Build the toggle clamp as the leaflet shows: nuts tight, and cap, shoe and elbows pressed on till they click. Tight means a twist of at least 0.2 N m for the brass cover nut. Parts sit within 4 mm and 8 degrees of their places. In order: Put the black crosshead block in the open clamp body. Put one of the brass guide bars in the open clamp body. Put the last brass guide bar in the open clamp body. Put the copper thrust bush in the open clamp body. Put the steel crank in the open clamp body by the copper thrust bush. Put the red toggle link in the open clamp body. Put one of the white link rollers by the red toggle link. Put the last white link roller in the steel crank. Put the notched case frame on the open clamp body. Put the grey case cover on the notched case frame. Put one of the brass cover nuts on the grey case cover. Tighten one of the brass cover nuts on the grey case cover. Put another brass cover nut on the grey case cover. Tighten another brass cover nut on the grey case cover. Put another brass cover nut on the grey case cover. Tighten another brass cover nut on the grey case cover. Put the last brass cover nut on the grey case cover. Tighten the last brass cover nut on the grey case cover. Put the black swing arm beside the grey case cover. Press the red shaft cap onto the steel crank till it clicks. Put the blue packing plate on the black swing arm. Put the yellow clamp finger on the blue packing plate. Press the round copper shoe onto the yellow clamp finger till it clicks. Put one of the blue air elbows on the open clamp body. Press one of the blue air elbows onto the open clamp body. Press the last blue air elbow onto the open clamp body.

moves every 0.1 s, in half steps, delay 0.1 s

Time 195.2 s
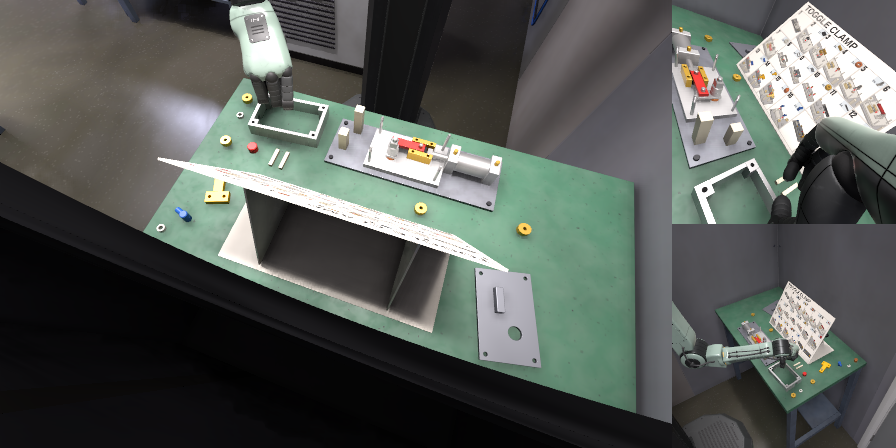C566 R473621375503600503519503402010t522536629i524577631m508552590r487548580e526564455

R448510519498536499500
R448508519498536499500
R447508518498536499500
R447508518498536499500
R450510517497536500500
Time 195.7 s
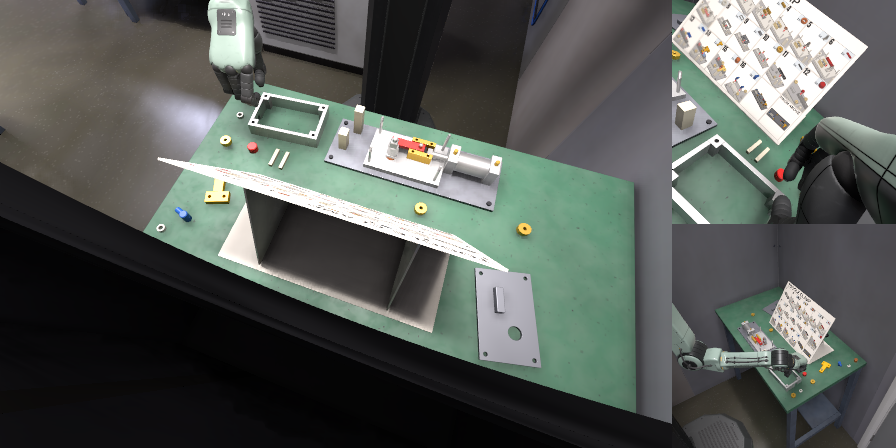C566 R459624380506600500484501401010t522536629i524577631m508552590r487548580e526565458

R455512517497536500500
R465518514497536500500
R472524511497536500500
R477528510497536500500
R481528508497536500500
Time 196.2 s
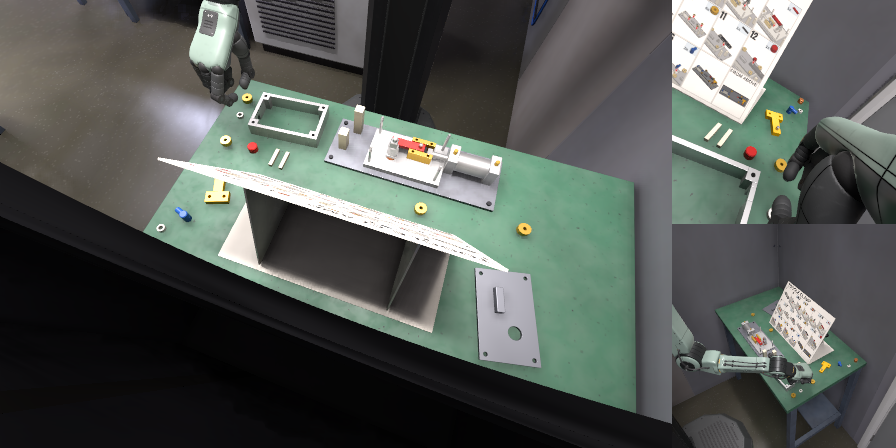C566 R448629383507600495451499413010t522536629i524577631m508552590r487548580e526565459

R485528506499534502500
R486528505499530502500
R492524504499524502500
R498520503500516500500
R500514503500510500500
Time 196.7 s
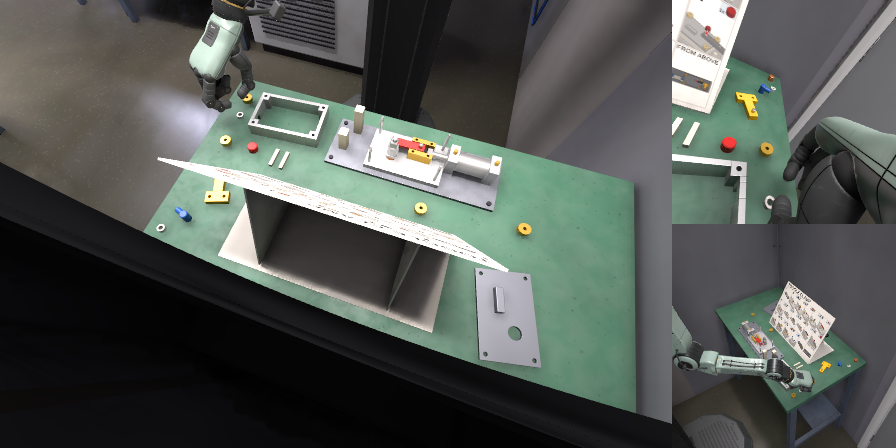C566 R444635384505600491430497429010t522536629i524577631m508552590r487548580e529565460

R499508502
R500504500500502500500
hold
hold
hold
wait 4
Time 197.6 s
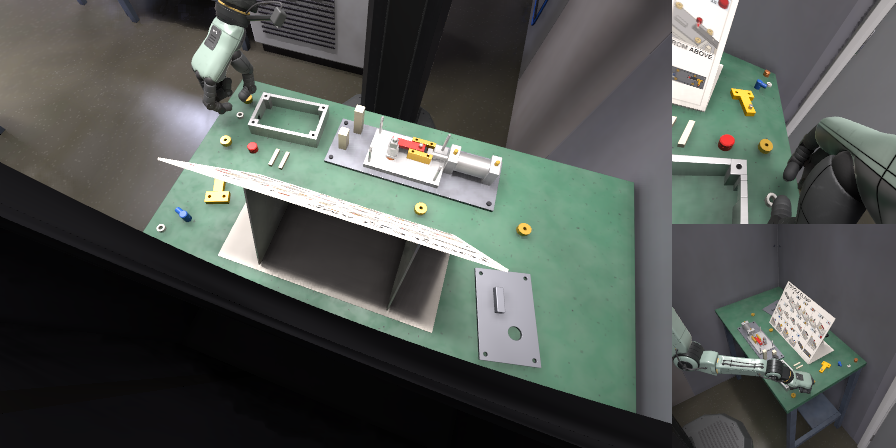C566 R444637384505599491426498432010t522536629i524577631m508552590r487548580e529566460

hold
R498506499
R497510498500500503500
R498512499
R500514500
R498516499
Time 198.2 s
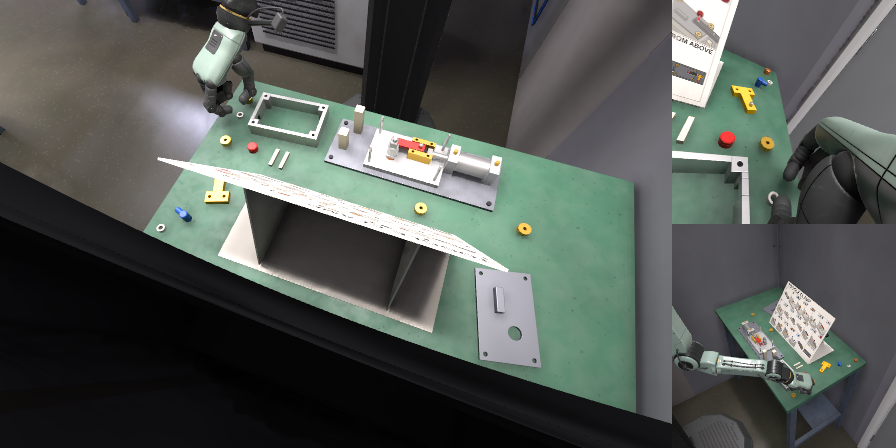C566 R444640384504600491426497432010t522536629i524577631m508552590r487548580e529565460

R498516499
R500516500
R500512500
R500506500
R500502500
